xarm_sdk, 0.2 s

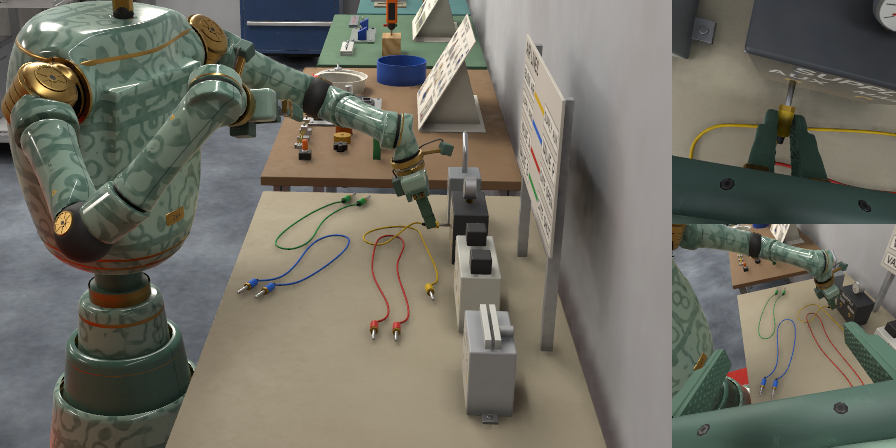R 429 -127 390, -14 90 -40, 97 21 13, 110. L 548 354 56, 33 15 -93, 39 -92 -1, 14. Base. Camera 1245 -1532 851, -41 83 -37, 90 44 0
right.set_servo_cartesian([429.2, -127.3, 389.8, 161.8, -65.0, 119.0])
right.set_gripper_position(850)
left.set_servo_cartesian([547.6, 354.5, 55.5, -179.5, -21.0, 22.8])
left.set_gripper_position(105)
base.move(0.0, 0.0, 0.0)

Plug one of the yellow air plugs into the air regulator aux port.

right.set_servo_cartesian([429.3, -127.6, 389.8, 161.7, -65.0, 119.1])
left.set_servo_cartesian([548.9, 354.8, 55.6, -179.5, -21.2, 22.8])
left.set_gripper_position(0)
